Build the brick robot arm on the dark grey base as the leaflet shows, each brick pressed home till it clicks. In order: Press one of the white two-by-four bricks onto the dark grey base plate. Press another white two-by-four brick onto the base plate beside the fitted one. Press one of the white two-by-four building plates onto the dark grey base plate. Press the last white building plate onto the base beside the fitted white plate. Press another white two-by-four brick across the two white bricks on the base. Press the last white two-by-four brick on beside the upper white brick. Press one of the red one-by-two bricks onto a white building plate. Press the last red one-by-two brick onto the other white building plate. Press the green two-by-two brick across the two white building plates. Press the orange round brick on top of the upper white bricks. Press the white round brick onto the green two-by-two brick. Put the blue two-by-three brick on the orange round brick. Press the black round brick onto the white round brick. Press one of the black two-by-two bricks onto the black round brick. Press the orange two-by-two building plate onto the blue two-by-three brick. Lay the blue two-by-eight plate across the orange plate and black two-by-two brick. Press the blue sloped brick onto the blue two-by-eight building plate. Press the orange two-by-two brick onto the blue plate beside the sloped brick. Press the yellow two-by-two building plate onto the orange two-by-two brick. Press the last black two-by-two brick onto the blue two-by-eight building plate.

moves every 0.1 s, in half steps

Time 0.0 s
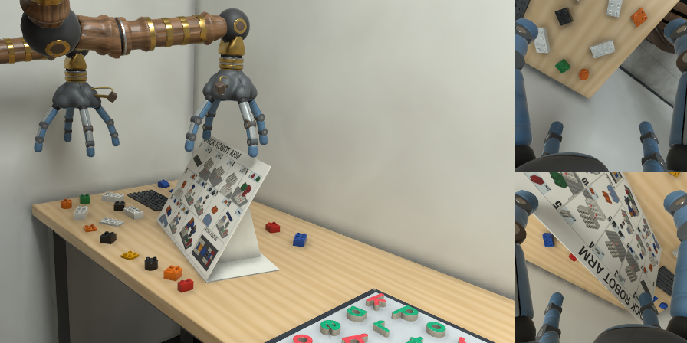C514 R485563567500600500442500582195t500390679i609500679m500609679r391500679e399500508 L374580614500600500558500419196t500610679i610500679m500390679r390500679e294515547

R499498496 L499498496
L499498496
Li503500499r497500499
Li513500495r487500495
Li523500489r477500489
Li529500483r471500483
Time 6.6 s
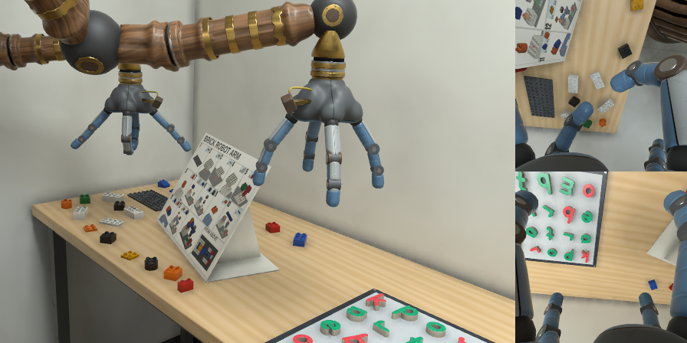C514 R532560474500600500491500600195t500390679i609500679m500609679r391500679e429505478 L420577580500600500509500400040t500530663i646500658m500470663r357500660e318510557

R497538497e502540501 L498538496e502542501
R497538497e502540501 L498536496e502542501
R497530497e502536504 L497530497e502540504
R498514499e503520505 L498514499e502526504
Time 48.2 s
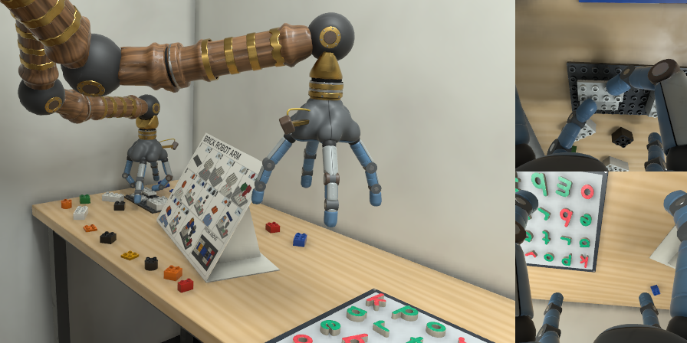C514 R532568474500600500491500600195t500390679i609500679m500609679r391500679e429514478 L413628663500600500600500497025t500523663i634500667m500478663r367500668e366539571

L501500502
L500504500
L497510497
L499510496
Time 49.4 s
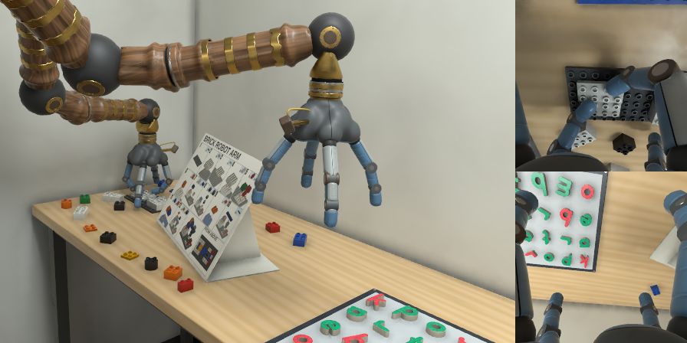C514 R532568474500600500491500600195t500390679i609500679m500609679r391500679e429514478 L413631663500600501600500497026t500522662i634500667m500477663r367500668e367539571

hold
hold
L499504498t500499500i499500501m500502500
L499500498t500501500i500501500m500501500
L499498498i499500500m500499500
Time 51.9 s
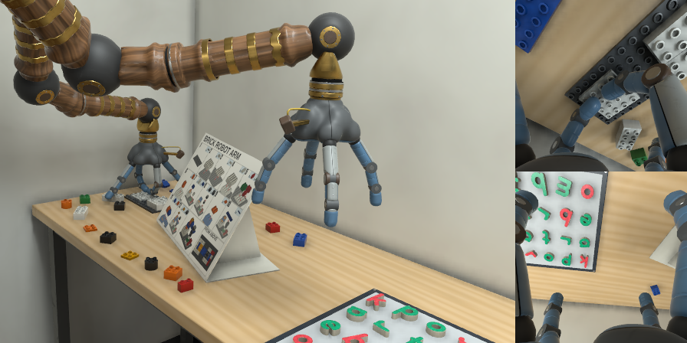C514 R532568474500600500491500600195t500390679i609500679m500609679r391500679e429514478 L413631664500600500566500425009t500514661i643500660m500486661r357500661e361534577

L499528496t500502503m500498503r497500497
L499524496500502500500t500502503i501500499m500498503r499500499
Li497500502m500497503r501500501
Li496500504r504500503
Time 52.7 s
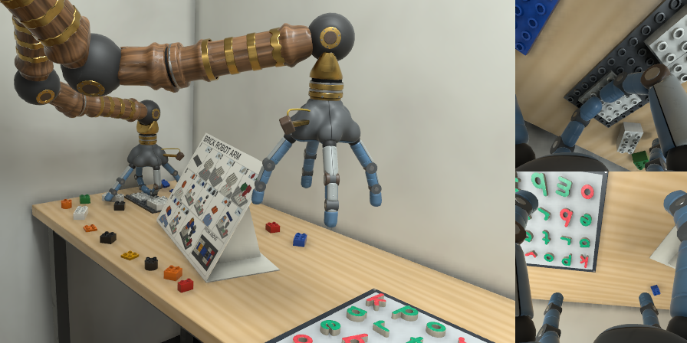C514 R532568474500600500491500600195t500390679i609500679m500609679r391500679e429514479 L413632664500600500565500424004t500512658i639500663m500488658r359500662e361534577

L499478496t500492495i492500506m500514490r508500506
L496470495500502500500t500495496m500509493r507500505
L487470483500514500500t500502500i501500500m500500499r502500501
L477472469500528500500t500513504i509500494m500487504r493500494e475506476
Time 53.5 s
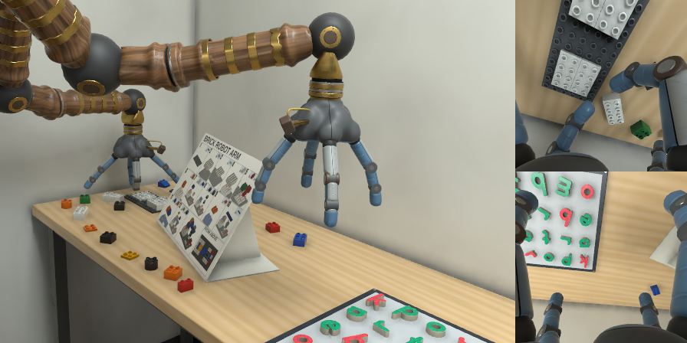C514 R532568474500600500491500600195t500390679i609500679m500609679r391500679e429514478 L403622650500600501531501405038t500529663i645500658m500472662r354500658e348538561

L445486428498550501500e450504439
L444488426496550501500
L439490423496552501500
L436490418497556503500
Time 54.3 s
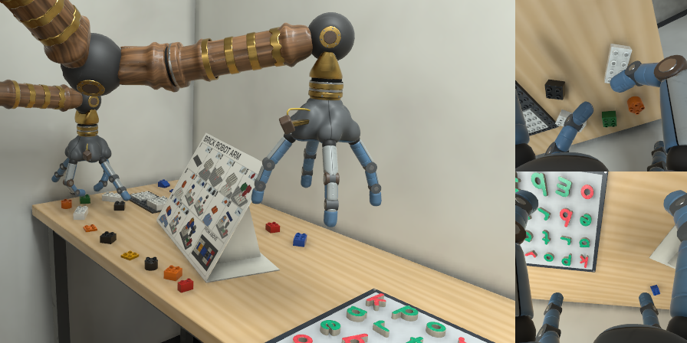C514 R531568474500600500491500600195t500390679i609500679m500609679r391500679e429514478 L378618616499600501448501414040t500530663i646500657m500470663r354500657e315526535

L472506468498530499500
L487504485498516499500
hold
hold
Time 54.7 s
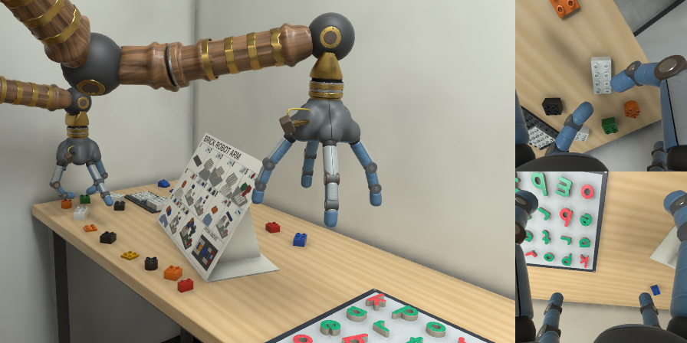C514 R532568474500600500491500600195t500390679i609500679m500609679r391500679e429514478 L374619612500600500436500423040t500530663i646500657m500470663r354500657e310522534

hold
L496522499
L496544499
L498548499
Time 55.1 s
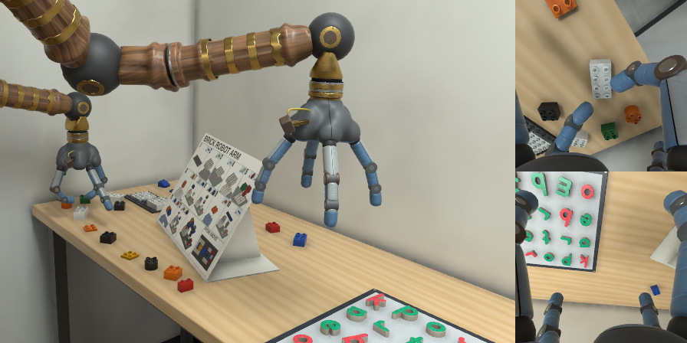C514 R531568474500600500491500600195t500390679i609500679m500609679r391500679e429514478 L374624612500600500436500423040t500530663i646500657m500470663r354500657e312523534

L498538499
L498520499
hold
hold
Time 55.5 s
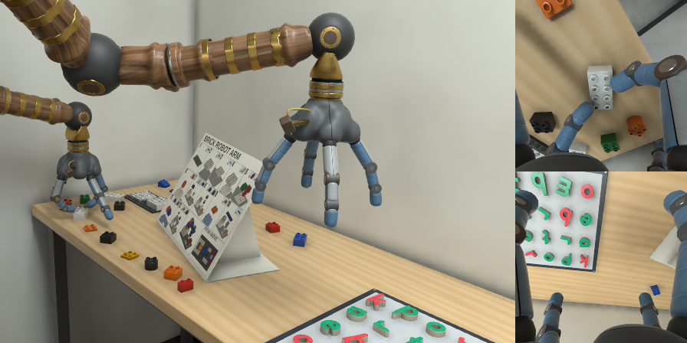C514 R532568474500600500491500600195t500390679i609500679m500609679r391500679e429514478 L374630612500600500437500423040t500530663i646500657m500470663r354500657e314525534

Lt500497500m500503500
Lt500492500m500508500
Lt500488500m500512500
Lt500488500m500512500
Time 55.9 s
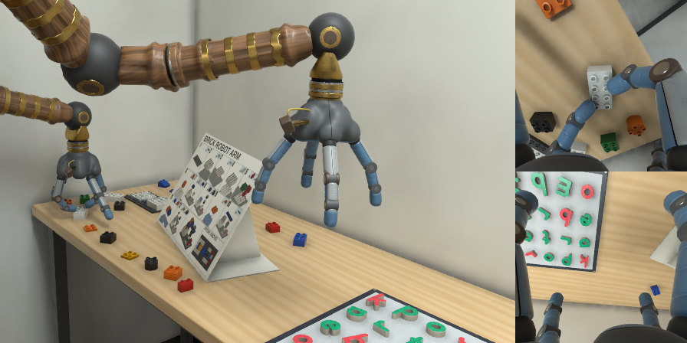C514 R532568474500600500491500600195t500390679i609500679m500609679r391500679e429514478 L374630612500600500437500423025t500522663i646500657m500477663r354500657e313525534

Lt500500499i499500501m500502498r501500501
Li498500502r504500503
Li497500502r505500504
Li497500502m500501499r505500504
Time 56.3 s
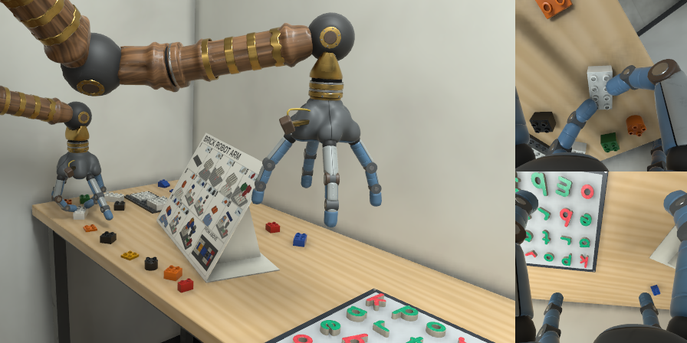C514 R532568474500600500491500600195t500390679i609500679m500609679r391500679e429514478 L374630612500600500437500423026t500523663i644500660m500478663r358500660e313525534

Li498500501
Li497500503r502500502
hold
L499496498500502500500t500498499i497500503r501500501
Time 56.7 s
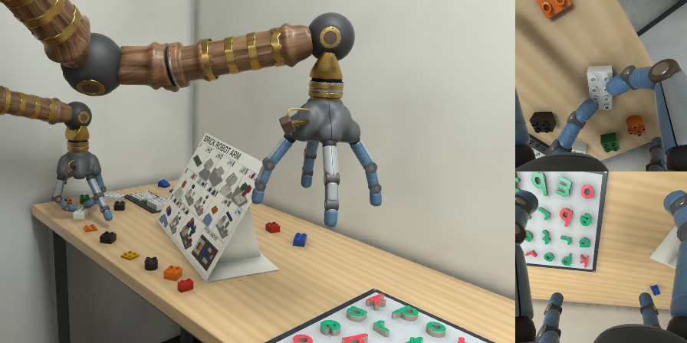C514 R532568474500600500491500600195t500390679i609500679m500609679r391500679e429514478 L374630612500600500437500423026t500523662i641500662m500477663r360500663e313525534

L507480502500506500500i499500500m500502499r503500502
L519462507500514500500r504500503
L547452518500526500500i500500499m500503498r505500503
L570450528500538500500i502500498r504500503
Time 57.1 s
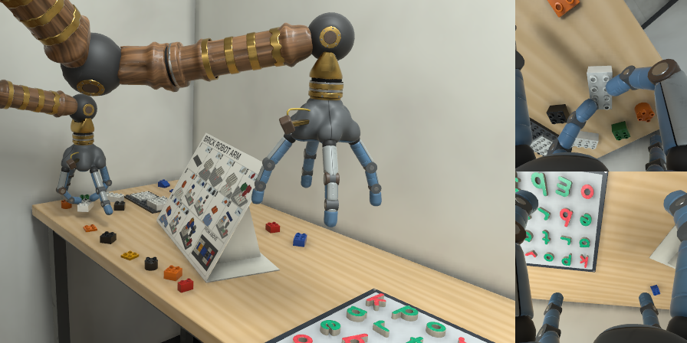C514 R531568474500600500491500600195t500390679i609500679m500609679r391500679e429514478 L379623615500600500428500431025t500522662i635500667m500477663r364500665e313523540

L587458536500544500500
L594468540500544500500e536490600
L598478539500544500500
L596482540502546499500
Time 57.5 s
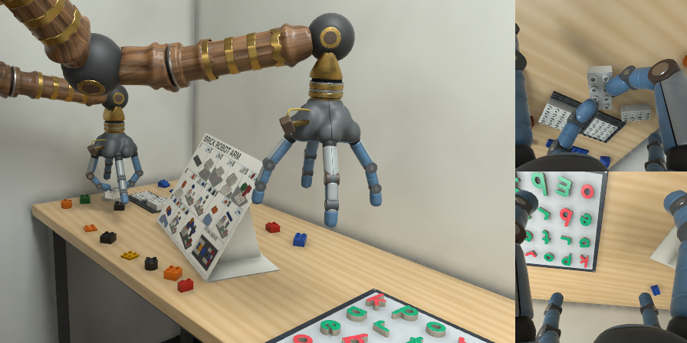C514 R532568474500600500491500600195t500390679i609500679m500609679r391500679e429514478 L400616624499600499409499459025t500522662i634500668m500477663r366500667e321521561

L598488539501546498500
L596496540501546498500
L594508538502546499500
L584516535502542499500
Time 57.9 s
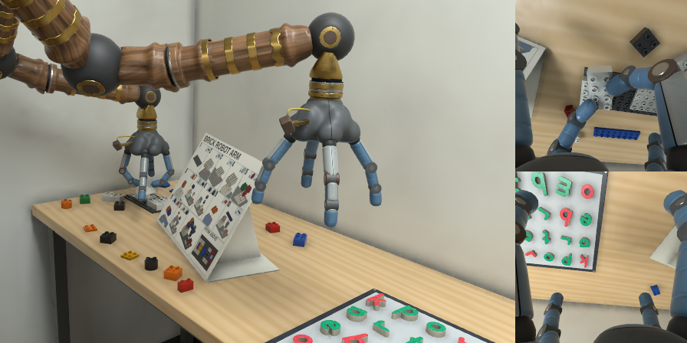C514 R532568474500600500491500600195t500390679i609500679m500609679r391500679e429514478 L422615633499600499400499494025t500522662i634500668m500477663r367500667e336519580

L558524523501532498500
L530528512503520497500
L509516504503510497500
hold
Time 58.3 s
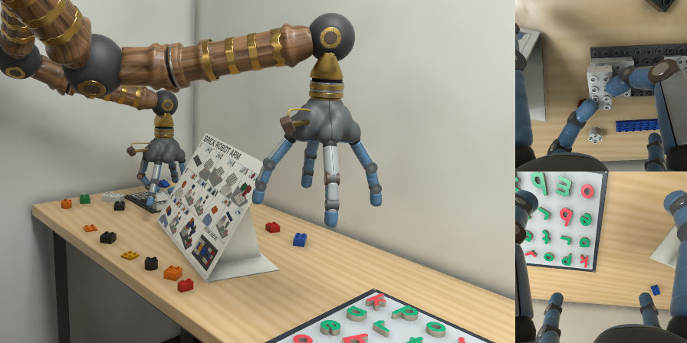C514 R532568474500600500491500600195t500390679i609500679m500609679r391500679e429514478 L432621637500600500401500512025t500522662i634500668m500477663r367500667e345519587

hold
hold
L500506500
L500512500
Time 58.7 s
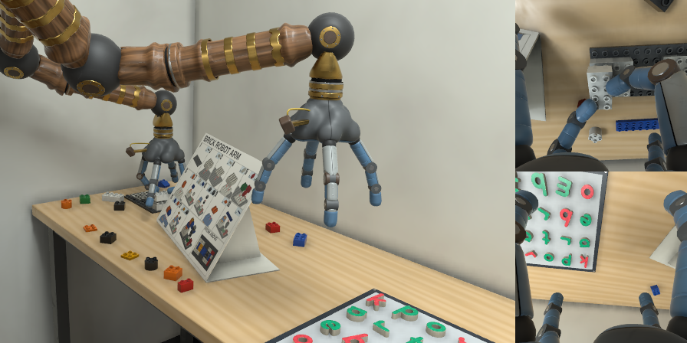C514 R532568474500600500491500600195t500390679i609500679m500609679r391500679e429514478 L431621637500600500401500512025t500522662i634500668m500477663r367500667e345519586

L498508499
L495500497
hold
L499500496
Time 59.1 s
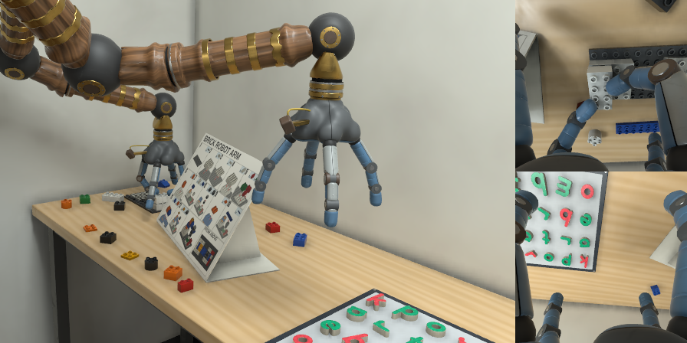C514 R532568474500600500491500600195t500390679i609500679m500609679r391500679e429514478 L431623637500600500401500512025t500522663i634500668m500477663r367500667e345519586

L499506498
L499512498
L499520498
L499524498
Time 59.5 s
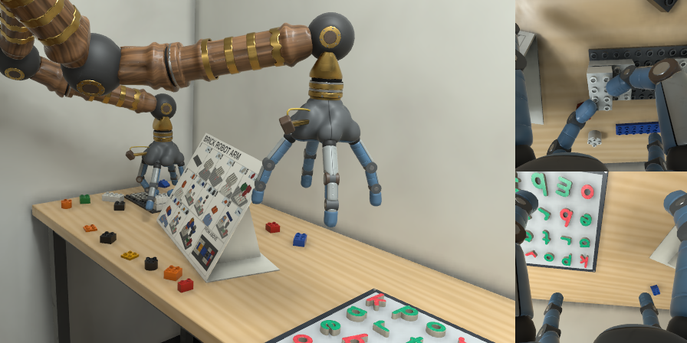C514 R531568474500600500491500600195t500390679i609500679m500609679r391500679e429514478 L431624637501600501401501512026t500523661i634500668m500477661r367500667e346520586

L499522498
hold
hold
L499504498t500496500m500505499
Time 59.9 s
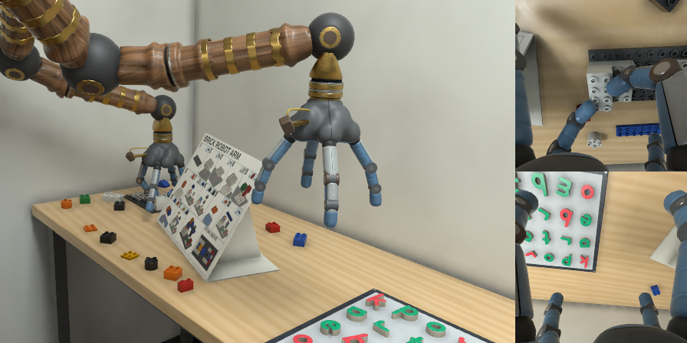C514 R531568474500600500491500600195t500390679i609500679m500609679r391500679e429514478 L431624637501600501401501512026t500523661i634500668m500477661r367500667e346520586

L499492498t500497500i505500496m500504500r499500500
L499490498t500499499i502500499m500501499r499500500
L497488497t500501499i501500500m500500499r501500500
L497480497t500502499m500499499
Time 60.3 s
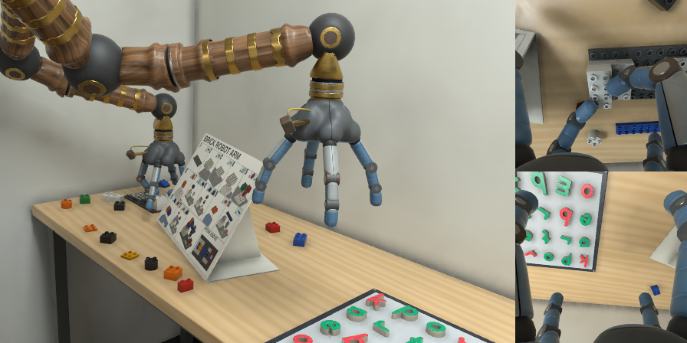C514 R532568474500600500491500600195t500390679i609500679m500609679r391500679e429514479 L431623637500600500401500512026t500523661i635500667m500477661r367500668e345519586

L496476493500496500500t500499499m500501499r499500499
L482476480500482500500t500505501i506500495m500495501r493500495
L465480464500466500500t500506501m500494501r491500493
L446484447500450500500i510500492r492500493
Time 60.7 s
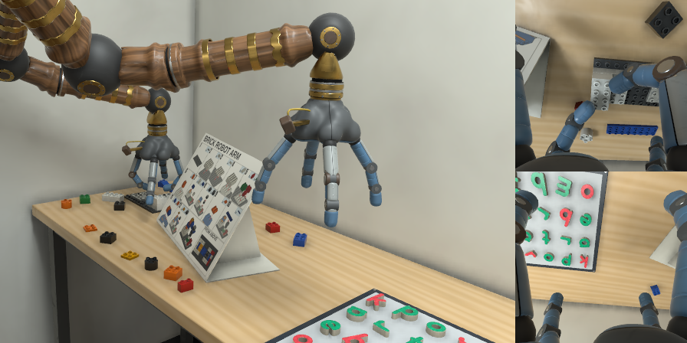C514 R532568474500600500491500600195t500390679i609500679m500609679r391500679e429514478 L426618632500600501400500493036t500528662i636500666m500473662r360500662e340520581

L430488434498438501500t500502501m500497501r494500495e441516429
L423490438498432501500i509500493r496500497e442512427
L422492451498430501500r497500498e452520418
L427496468498428501500i503500497e469526417
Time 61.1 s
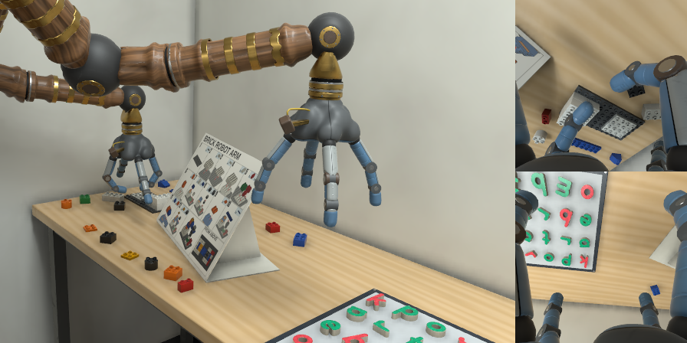C514 R531568474500600500491500600195t500390679i609500679m500609679r391500679e429514478 L409616620501600501418501443039t500529663i644500659m500471663r354500658e326524563

L431498484498428501500m500499500e482524428
L438500501498430501500e489514451
L442502514498430501500i504500496e502516462
L446502531499428502500e519526470
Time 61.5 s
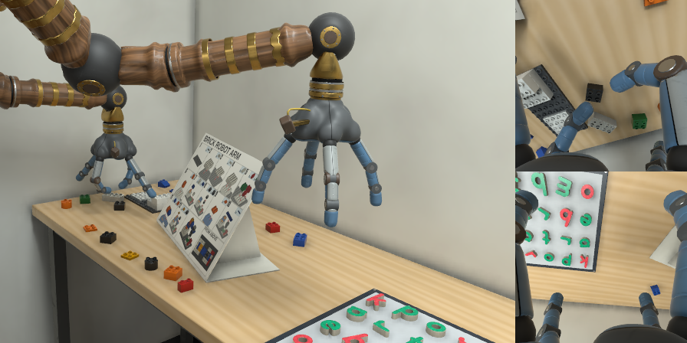C514 R532568474500600500491500600195t500390679i609500679m500609679r391500679e429514478 L396616622501600500460500408040t500529663i643500660m500470663r354500658e323529549

L455500548501428502500
L462502565501430502500
L468504578500430500500
L475506590501432502500
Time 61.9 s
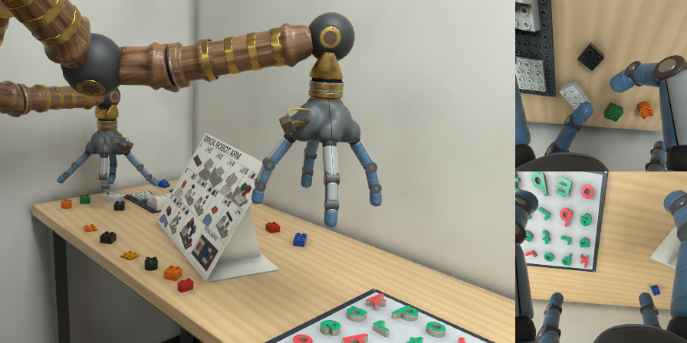C514 R532568474500600500491500600195t500390679i609500679m500609679r391500679e429514478 L388617637501600499515499401040t500529663i643500660m500470663r354500658e332536548

L483506596502434501500e552506560
L490508577502446501500
L496508553504464501500
L499502527504482501500
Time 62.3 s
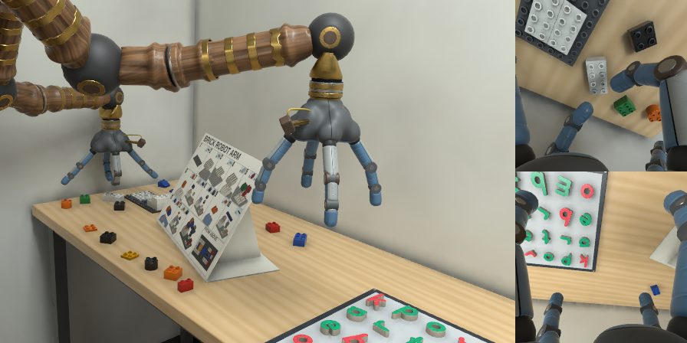C514 R532568474500600500491500600195t500390679i609500679m500609679r391500679e429514478 L387620652500600498550498413040t500529663i643500660m500470663r354500658e341536559

hold
hold
hold
L500522500
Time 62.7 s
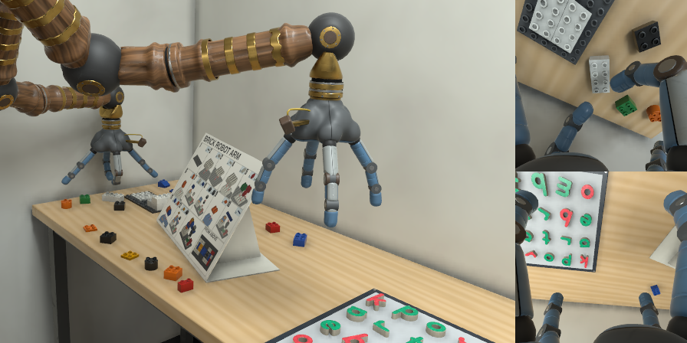C514 R532568474500600500491500600195t500390679i609500679m500609679r391500679e429514478 L386620653500600500550500413040t500529663i643500660m500470663r354500658e342536559

L500544500
L499546498
L499536498
L499518498
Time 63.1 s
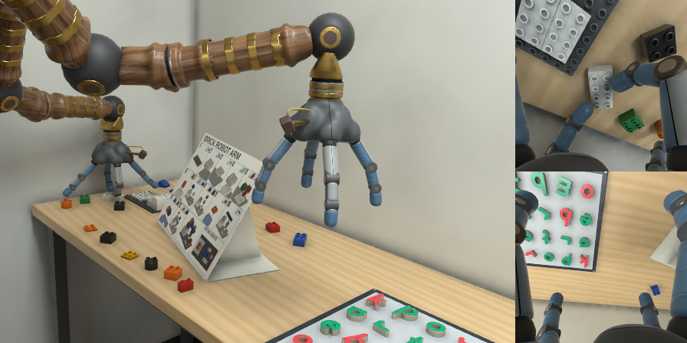C514 R532568474500600500491500600195t500390679i609500679m500609679r391500679e429514478 L387630653500600499550499413040t500529663i643500660m500470663r354500658e345537560

hold
hold
L498498499t500497500i503500497m500502500
Lt500491500m500508500
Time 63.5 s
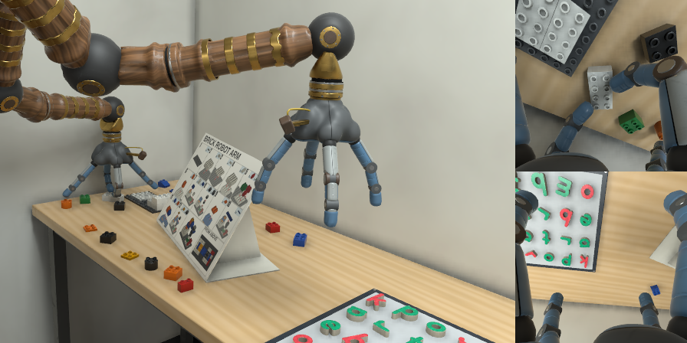C514 R532568474500600500491500600195t500390679i609500679m500609679r391500679e429514478 L387630653500600500550500413037t500527663i643500660m500471663r354500658e345537560

Lt500488500m500512500
Lt500488500m500512500
Lt500498500m500504500
Lt500499497i502500498m500502497r501500501
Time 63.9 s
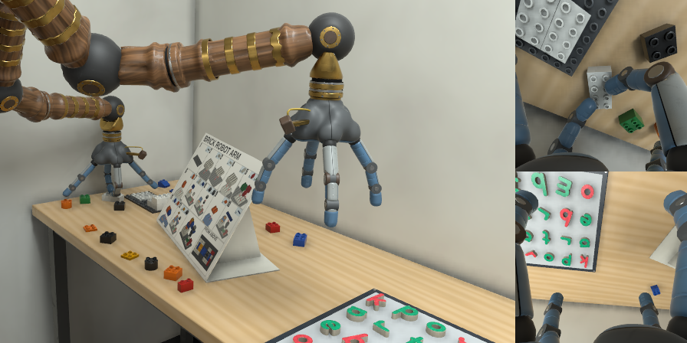C514 R532568474500600500491500600195t500390679i609500679m500609679r391500679e429514478 L387629653500600500550500413024t500521665i642500661m500477665r354500658e345537560

Li501500499r502500502
Li501500499r503500502
Lr503500502
hold
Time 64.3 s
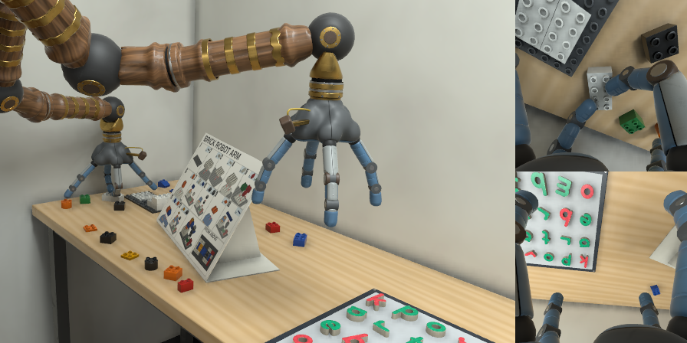C514 R532568474500600500491500600195t500390679i609500679m500609679r391500679e429514478 L387630653500600500550500413025t500521663i640500663m500476663r358500661e345537560

Li502500498r503500502
L499494496m500503498r503500503
L495474491t500498499i502500498r503500503
L491456482i502500498r503500502
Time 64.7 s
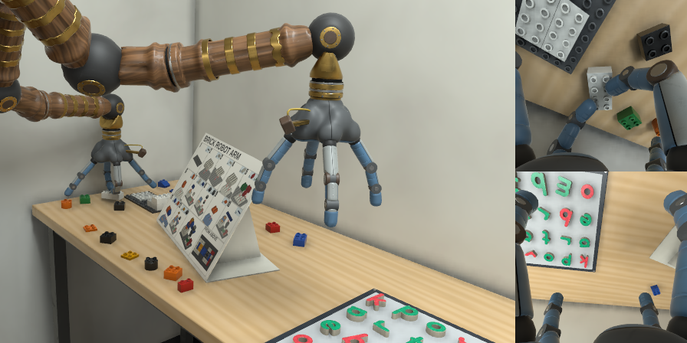C514 R532568474500600500491500600195t500390679i609500679m500609679r391500679e429514478 L386626652500600500550500413025t500521663i638500665m500477663r361500663e344537559

L478452456
L468458430500500500500r502500501e453500442
L462484415e427480446
L455518407e434478442
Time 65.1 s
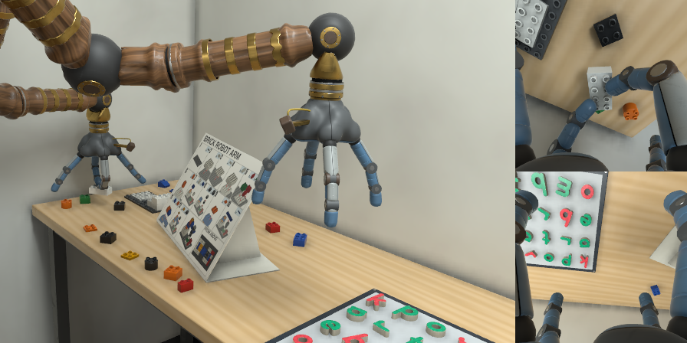C514 R532568474500600500491500600195t500390679i609500679m500609679r391500679e429515478 L379620637500600502550502413025t500521663i636500666m500477663r363500665e333537546

L465540427e467494449
L482546459e495504474
L493538483
L496522495
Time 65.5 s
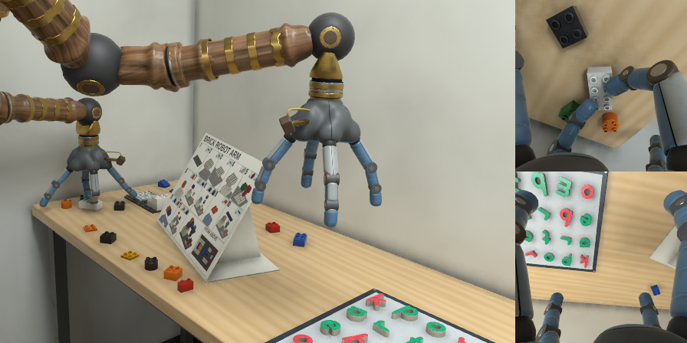C514 R532568474500600500491500600195t500390679i609500679m500609679r391500679e429514478 L376629629500600501550501413025t500521663i636500666m500477663r363500665e329536538

L499508496
L497500497
hold
hold
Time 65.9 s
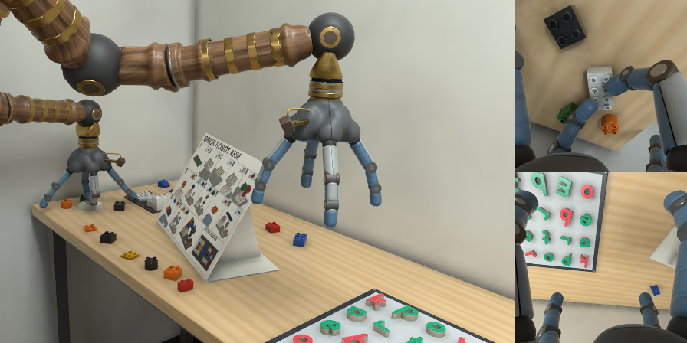C514 R531568474500600500491500600195t500390679i609500679m500609679r391500679e429514478 L376630629500600500550500413025t500521663i636500666m500476663r363500665e329537538

Li505500496
Lt500499499i502500499m500501499
Lt500501500i500500501m500499500
Li499500501
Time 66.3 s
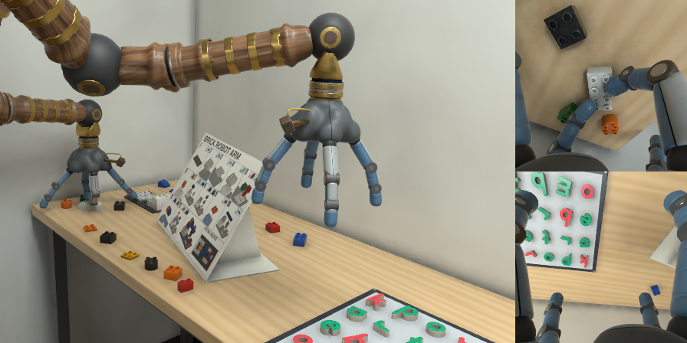C514 R532568474500600500491500600195t500390679i609500679m500609679r391500679e429514478 L376630629500600500550500413026t500521663i635500667m500476663r363500665e329537538

Lt500502500m500498500
Lt500505500i507500495m500496500r496500497
Li507500494m500498500r493500495
Li507500494r493500494
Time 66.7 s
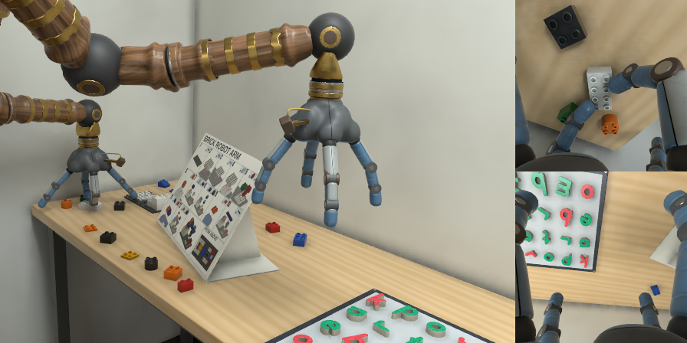C514 R532568474500600500491500600195t500390679i609500679m500609679r391500679e429514478 L376630629500600500550500413033t500526663i639500663m500473663r358500661e329537538

Li507500494r495500496
hold
L499496498i503500497
L499488496r499500499
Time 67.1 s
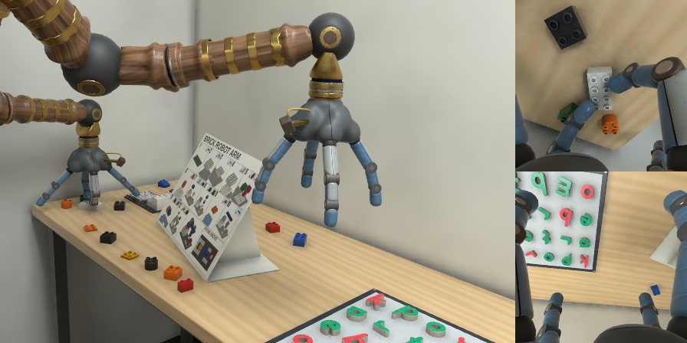C514 R532568474500600500491500600195t500390679i609500679m500609679r391500679e429514478 L376629629500600500550500413034t500527663i645500659m500473663r355500658e329537538

L497480497t500498500i501500499m500502500
L498476499500512500500t500498498m500503498r501500500
L500478500500530500500t500499500m500501500r499500500
L498474499500548500500
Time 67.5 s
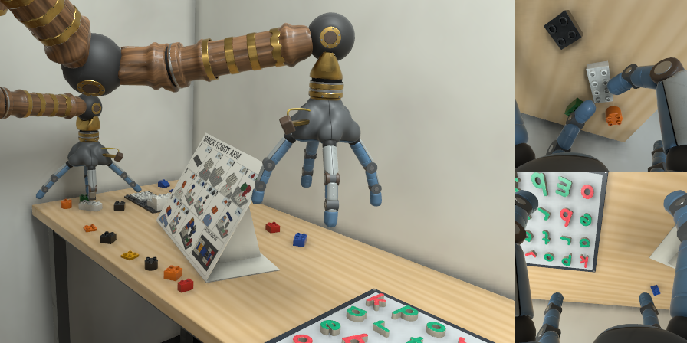C514 R532568474500600500491500600195t500390679i609500679m500609679r391500679e429514478 L376625629500600500535500406030t500525663i646500657m500475663r354500657e326534540

L498468499500560500500
L496470499500556500500
L498480499499542498500
L499488498499524498500
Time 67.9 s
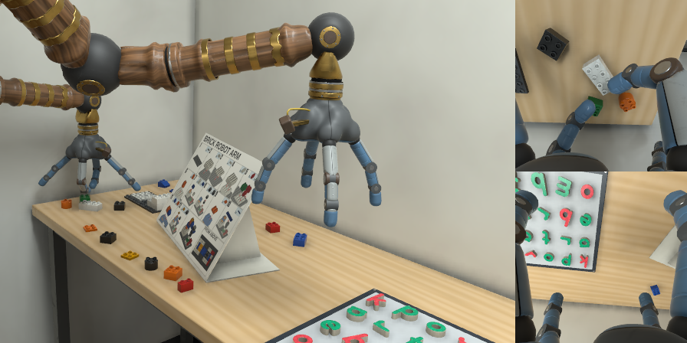C514 R531568474500600500491500600195t500390679i609500679m500609679r391500679e429514478 L376619629500600501498501400031t500525663i646500658m500475663r354500657e318526545

hold
hold
L497498497500500500500
L497500497
L498516499
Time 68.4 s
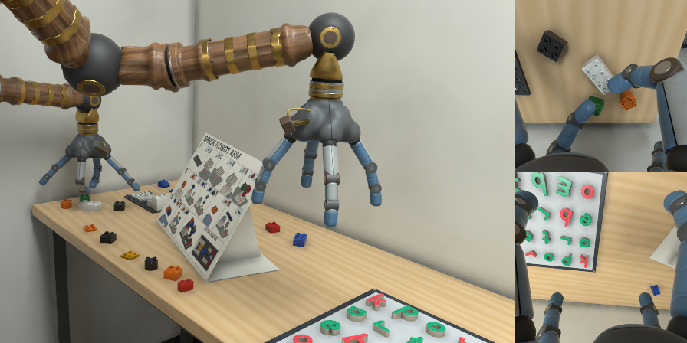C514 R532568474500600500491500600195t500390679i609500679m500609679r391500679e429514478 L376620629500600500497500400031t500525663i646500658m500475663r354500657e318526545

L498538501e511506511
L500544500500502500500
L499540498
L499526496
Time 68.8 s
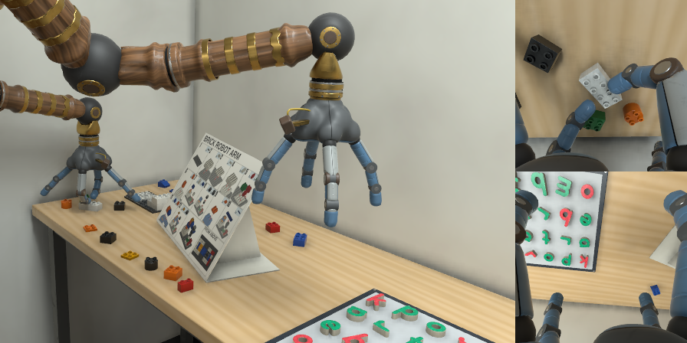C514 R532568474500600500491500600195t500390679i609500679m500609679r391500679e429514478 L376629630500600500496500400031t500525663i646500658m500475663r354500657e320527547

hold
hold
Lt500499500m500502500
L498498499t500493500m500507500
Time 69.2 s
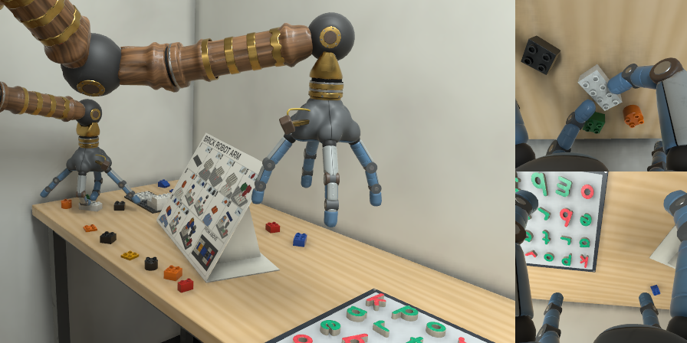C514 R532568474500600500491500600195t500390679i609500679m500609679r391500679e429514478 L376630629500600500496500400029t500525663i646500658m500476663r354500657e321528546

Lt500491500m500508500
Lt500498499i498500502m500502499r503500502
Lt500498499i501500500m500503499r500500501
Lt500498499i499500500m500502499
